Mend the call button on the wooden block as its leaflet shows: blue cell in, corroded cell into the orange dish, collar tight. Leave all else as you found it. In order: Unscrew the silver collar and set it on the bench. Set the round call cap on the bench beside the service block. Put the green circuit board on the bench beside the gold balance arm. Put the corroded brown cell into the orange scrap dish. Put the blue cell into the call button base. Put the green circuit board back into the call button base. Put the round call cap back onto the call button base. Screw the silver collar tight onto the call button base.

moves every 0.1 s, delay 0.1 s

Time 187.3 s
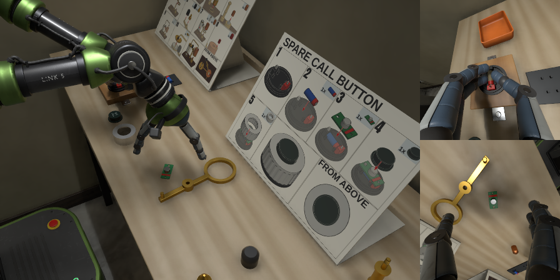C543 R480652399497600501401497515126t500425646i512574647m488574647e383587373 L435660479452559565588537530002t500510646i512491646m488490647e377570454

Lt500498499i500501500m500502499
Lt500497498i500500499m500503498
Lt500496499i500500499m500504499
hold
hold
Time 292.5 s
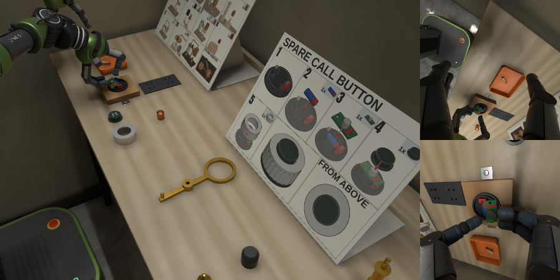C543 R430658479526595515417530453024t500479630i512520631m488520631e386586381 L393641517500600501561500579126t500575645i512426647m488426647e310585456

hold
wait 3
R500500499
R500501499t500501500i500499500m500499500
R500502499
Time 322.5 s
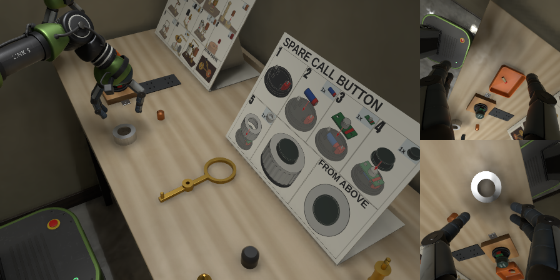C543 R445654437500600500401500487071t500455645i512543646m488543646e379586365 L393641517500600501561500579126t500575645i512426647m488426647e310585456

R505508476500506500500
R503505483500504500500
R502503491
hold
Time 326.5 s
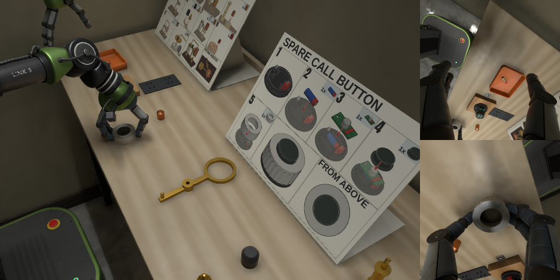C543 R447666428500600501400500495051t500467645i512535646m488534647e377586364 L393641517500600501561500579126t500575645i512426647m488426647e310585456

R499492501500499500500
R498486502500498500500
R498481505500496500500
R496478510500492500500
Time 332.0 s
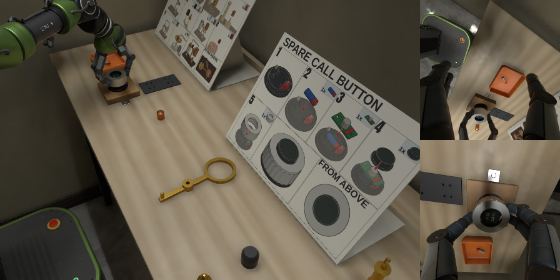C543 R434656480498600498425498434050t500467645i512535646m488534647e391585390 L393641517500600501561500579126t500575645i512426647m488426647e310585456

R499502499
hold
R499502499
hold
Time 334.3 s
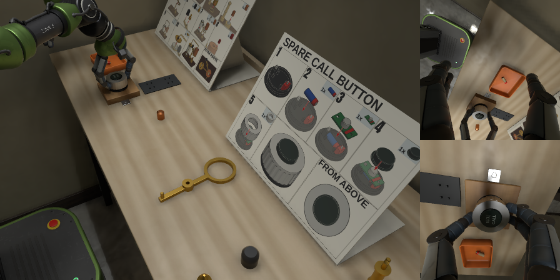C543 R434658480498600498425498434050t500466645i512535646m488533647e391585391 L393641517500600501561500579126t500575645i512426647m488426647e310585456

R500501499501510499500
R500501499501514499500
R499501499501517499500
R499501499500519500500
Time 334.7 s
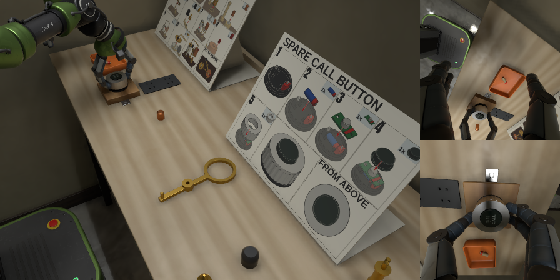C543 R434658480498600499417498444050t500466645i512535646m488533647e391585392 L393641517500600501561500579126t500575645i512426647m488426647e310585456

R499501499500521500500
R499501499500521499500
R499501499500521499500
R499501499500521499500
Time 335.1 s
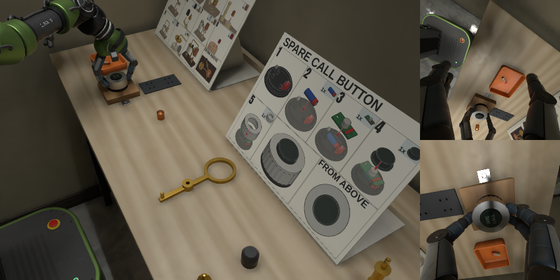C543 R434658480498600499406498465050t500466645i512535646m488533647e392584395 L393641517500600501561500579126t500575645i512426647m488426647e310585456

R499501499501522499500
R499501499501522499500
R499501499500522499500
R499501499500521499500
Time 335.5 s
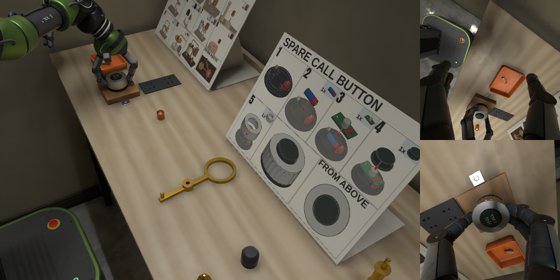C543 R434658480499600500401499487050t500466645i512534646m488533647e392583398 L393641517500600501561500579126t500575645i512426647m488426647e310585456

R499501499500521499500
R499501499500521499500
R499501499500520499500
R499501499500518499500
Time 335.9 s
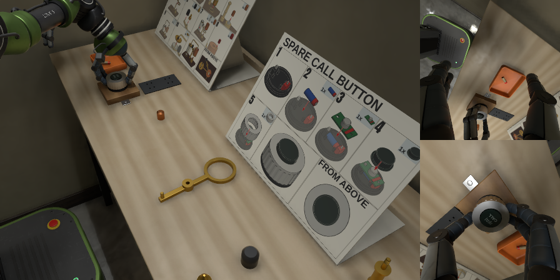C543 R434658480499600501401499515050t500466645i512534646m488533647e393581403 L393641517500600501561500579126t500575645i512426647m488426647e310585456

R499501499500514499500
R499501499500510499500
R499501499500506499500
hold
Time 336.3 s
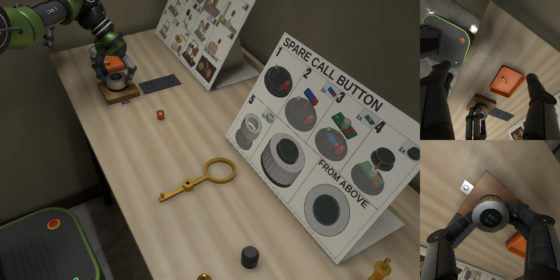C543 R434658480500600501405499530050t500466645i512534646m488533647e394581405 L393641517500600501561500579126t500575645i512426647m488426647e310585456

hold
hold
R499501499500501500500
R499501499500503500500
R499501499500505499500
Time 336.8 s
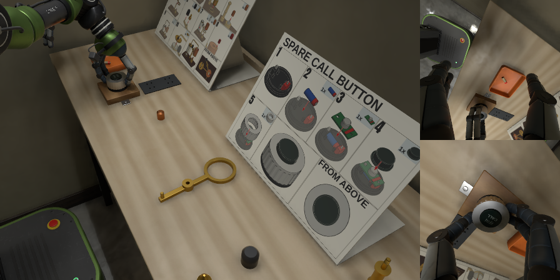C543 R434658480500600501405499533050t500466645i512534646m488533647e394580406 L393641517500600501561500579126t500575645i512426647m488426647e310585456

R499500499500507499500
R499501499499510499500
R499501499499512500500
R499501499500515500500
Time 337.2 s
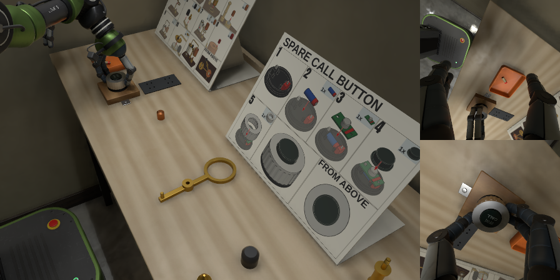C543 R434658480500600501408499540050t500466645i512534646m488533647e395580407 L393641517500600501561500579126t500575645i512426647m488426647e310585456

R499501499500518499500
R499500499500520499500
R499500499499522499500
R499500499499524500500
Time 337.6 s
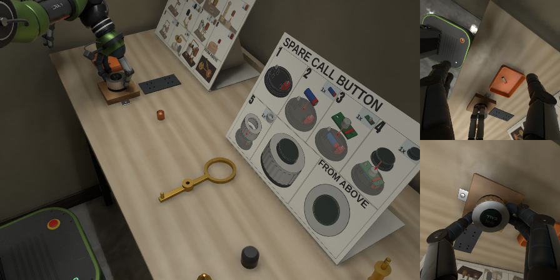C543 R434659480500600502418499557050t500466645i512534646m488533647e396578411 L393641517500600501561500579126t500575645i512426647m488426647e310585456

R499500499499525500500
R499500499500527500500
R499500499500528499500
R499500499500529499500
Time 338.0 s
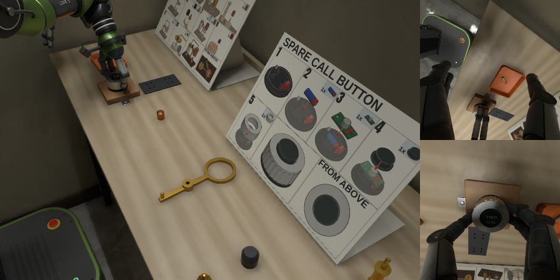C543 R434659480500600501438499578050t500466645i512534646m488533647e398576415 L393641517500600501561500579126t500575645i512426647m488426647e310585456

R499500500499529500500
R499500500499529500500
R498500500499529500500
R499500499500529500500
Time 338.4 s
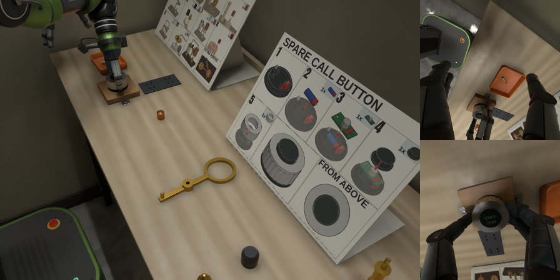C543 R434659480501600501468499595050t500466645i512534646m488533647e401572420 L393641517500600501561500579126t500575645i512426647m488426647e310585456

R499500499500530500500
R499500500500530501500
R499500500499530501500
R499500500500529501500
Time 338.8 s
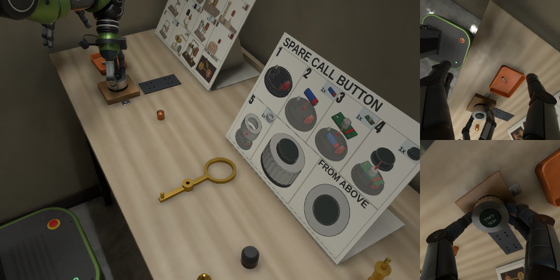C543 R434659480501600501503499600050t500466645i512534646m488533647e405570423 L393641517500600501561500579126t500575645i512426647m488426647e310585456

R498501500500529500500
R498501500500529500500
R498501500500529500500
R499501500500530501500
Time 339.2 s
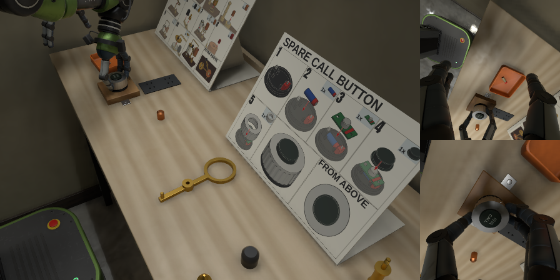C543 R434659480502600501537499593050t500466645i512534646m488533647e407569424 L393641517500600501561500579126t500575645i512426647m488426647e310585456

R499501500500530501500
R498501500500530501500
R498501500500529501500
R498501500500529501500
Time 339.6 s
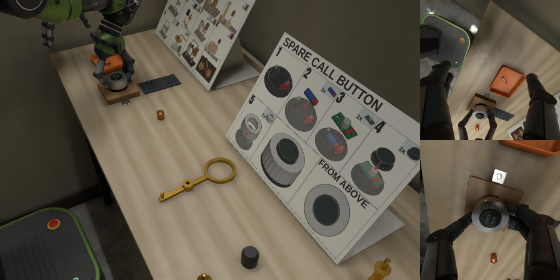C543 R434659480501600500567499574050t500466645i512534646m488533647e409569422 L393641517500600501561500579126t500575645i512426647m488426647e310585456

R498501500500529501500
R498501500501530501500
R498501500501530500500
R498501500500529500500
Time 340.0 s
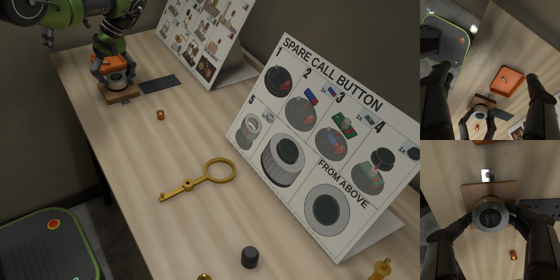C543 R434659480501600499589499547050t500466645i512534646m488533647e410572418 L393641517500600501561500579126t500575645i512426647m488426647e310585456

R498501500500529501500
R499501500501529501500
R499501501501530501500
R498501501501530501500
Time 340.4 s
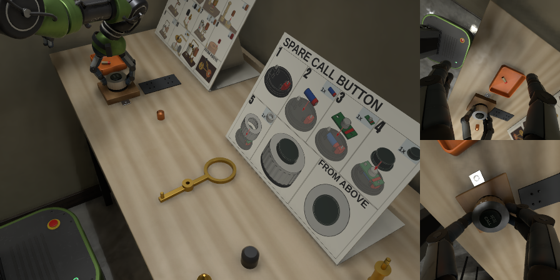C543 R434659480501600499599499513050t500466645i512534646m488533647e408575412 L393641517500600501561500579126t500575645i512426647m488426647e310585456

R499501501501530501500
R499501501501529500500
R499501501501529500500
R499500501501530500500
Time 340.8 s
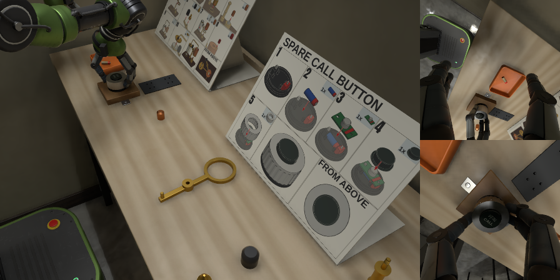C543 R434659480501600499598499478050t500466645i512534646m488533647e406578407 L393641517500600501561500579126t500575645i512426647m488426647e310585456

R499500501501530501500
R499501501501530501500
R499501501501529500500
R499501500501529500500
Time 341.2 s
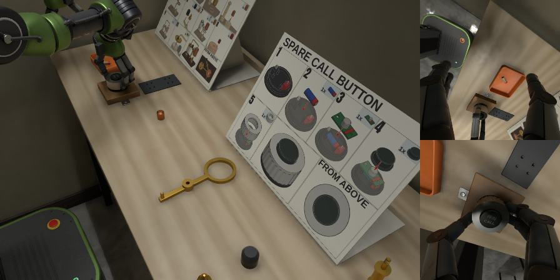C543 R434659480500600499584499446050t500466645i512534646m488533647e403581401 L393641517500600501561500579126t500575645i512426647m488426647e310585456

R499501500501529500500
R499501500501529500500
R500501500501529500500
R500501500501528500500
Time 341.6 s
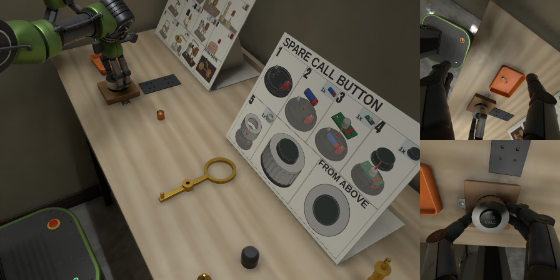C543 R434659480500600499560499420050t500466645i512534646m488533647e399583396 L393641517500600501561500579126t500575645i512426647m488426647e310585456

R500500501501527500500
R500500500501526500500
R500500500501525500500
R500500500501523499500
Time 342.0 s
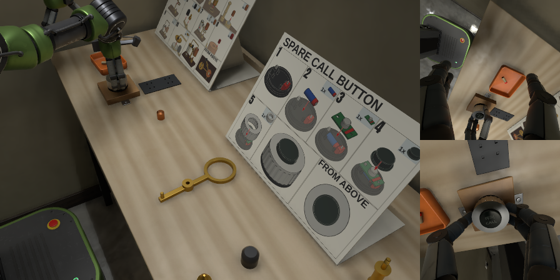C543 R434659480499600499528499404050t500466645i512534646m488533647e395584391 L393641517500600501561500579126t500575645i512426647m488426647e310585456

R500501500501520499500
R500501501501518499500
R500501501501516499500
R500501500501513499500
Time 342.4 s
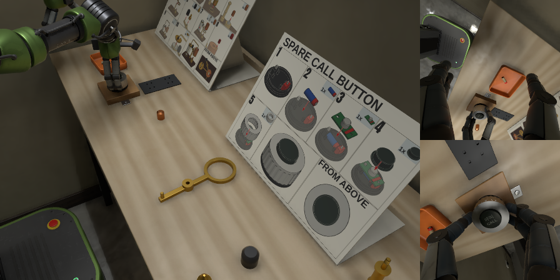C543 R434659480499600499507499400050t500466645i512534646m488533647e394585389 L393641517500600501561500579126t500575645i512426647m488426647e310585456

R500501500501510500500
R500501500501508500500
hold
R500500500501503499500
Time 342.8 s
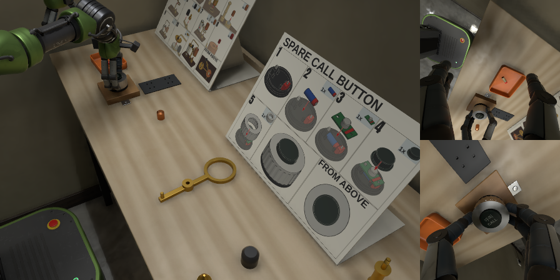C543 R434659480499600499493499400050t500466645i512534646m488533647e393585389 L393641517500600501561500579126t500575645i512426647m488426647e310585456

hold
hold
hold
R499499499500500500500t500522495i500481495m500481495
hold
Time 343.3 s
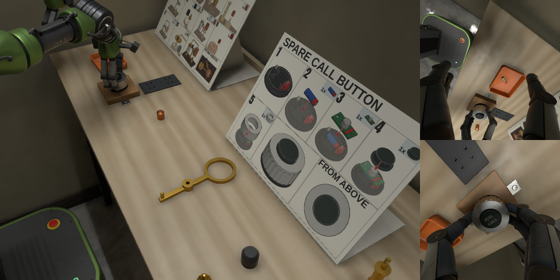C543 R434659480499600499491499400050t500466645i512534646m488533647e393585388 L393641517500600501561500579126t500575645i512426647m488426647e310585456

hold
hold
Rt500520496i500484496m500485496
Rt500508499i500493499m500493499
R500500500t500499500i500501500m500501500
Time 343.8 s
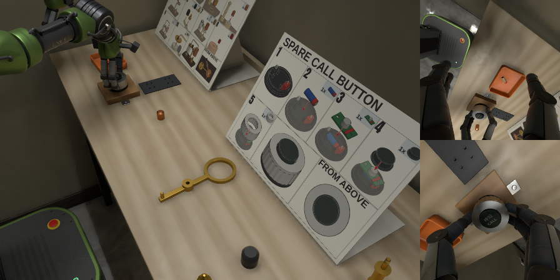C543 R434659480499600499491499400051t500465645i512534646m488533646e393585388 L393641517500600501561500579126t500575645i512426647m488426647e310585456

Rt500498500i500502500m500502500
Rt500497500i500503500m500503500
Rt500496500i500503500m500503500
Rt500495500i500505500m500506500
Rt500497500i500503500m500505500
R499499499m500503500
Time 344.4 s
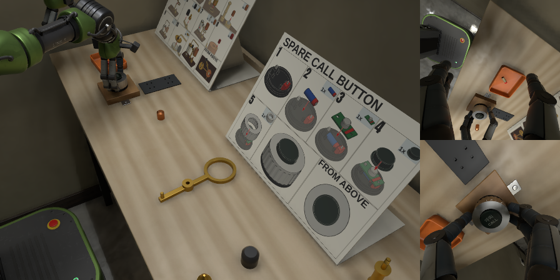C543 R434659480499600499491499400063t500459645i512539646m488539647e393585388 L393641517500600501561500579126t500575645i512426647m488426647e310585456

hold
hold
R500500499500498500500
R500500499501496500500
R500500499501492500500
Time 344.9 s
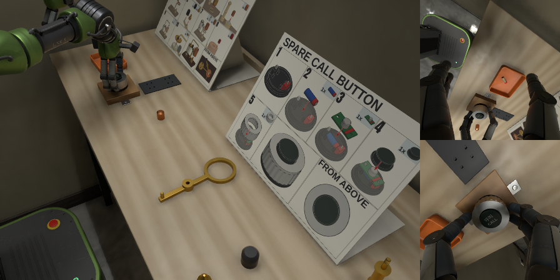C543 R434659480499600499492499400064t500459645i512540646m488540647e393585388 L393641517500600501561500579126t500575645i512426647m488426647e310585456

R499500499501488500500
R500500499500483500500
R500500499500478500500
R499500500500473500500
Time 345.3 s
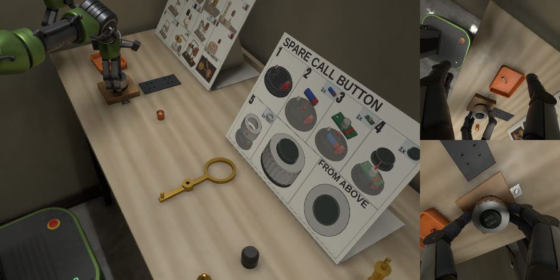C543 R434659480499600500507500400064t500459645i512540646m488540647e393585389 L393641517500600501561500579126t500575645i512426647m488426647e310585456

R499500500500468500500
R499499500500464500500
R499499499500462500500
R500499499501459500500
